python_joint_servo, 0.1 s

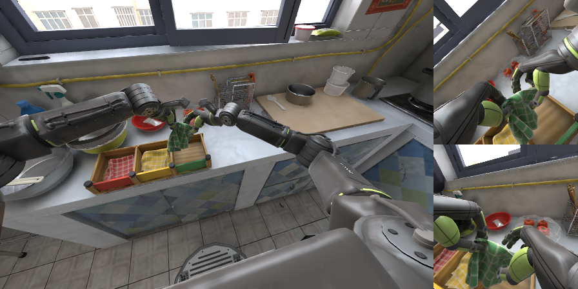R joints 59 34 -62 90 60 -40 62, 592 -20 177, 0 72 -70, 100 5 5, 46, tips 15 16 124, 24 78 125, 6 77 125, -10 41 66, -22 39 59. L joints 92 26 -91 93 59 -67 63, 576 33 213, 3 -4 -100, -98 21 -4, 0, tips 23 -48 121, 17 -60 126, 6 -46 121, -10 -43 56, -22 -42 51. Torso joints 417. Base. Head -15 48. Camera 100 -21 605, 64 -17 -74, -26 -97 0
right.servo_j([1.034, 0.588, -1.088, 1.577, 1.048, -0.706, 1.086])
right.gripper.move(0.046)
right.move_thumb(0.015, 0.016, 0.124)
right.move_index(0.024, 0.078, 0.125)
right.move_middle(0.006, 0.077, 0.125)
right.move_ring(-0.010, 0.041, 0.066)
right.move_little(-0.022, 0.039, 0.059)
left.servo_j([1.610, 0.450, -1.594, 1.619, 1.027, -1.170, 1.095])
left.gripper.move(0.000)
left.move_thumb(0.023, -0.048, 0.121)
left.move_index(0.017, -0.060, 0.126)
left.move_middle(0.006, -0.046, 0.121)
left.move_ring(-0.010, -0.043, 0.056)
left.move_little(-0.022, -0.042, 0.051)
torso.move(0.417)
base.move(0.000, 0.000, 0.000)
head.move(-0.262, 0.837)

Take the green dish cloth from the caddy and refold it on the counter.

right.servo_j([1.035, 0.585, -1.088, 1.575, 1.048, -0.707, 1.086])
right.gripper.move(0.050)
right.move_thumb(0.015, 0.014, 0.124)
right.move_middle(0.006, 0.079, 0.125)
right.move_ring(-0.010, 0.041, 0.065)
right.move_little(-0.021, 0.040, 0.059)
left.move_thumb(0.020, -0.071, 0.108)
left.move_index(0.020, -0.037, 0.117)
left.move_middle(0.005, -0.040, 0.117)
left.move_ring(-0.011, -0.043, 0.056)
left.move_little(-0.021, -0.041, 0.052)
head.move(-0.264, 0.837)
